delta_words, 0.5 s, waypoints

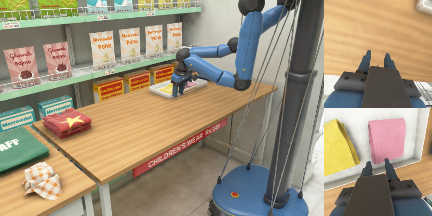R 176 589 1831, 11 96 25, 69 -26 68, 39. L 82 521 1412, -10 98 20, 71 -7 70, 40. Base. Camera 1454, -1 40 92, 100 1 0

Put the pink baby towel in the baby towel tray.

R right 6 up 26 near 4 tipnear 2 ccw 1 tipleft 5 open 5 L right 0 B500500500
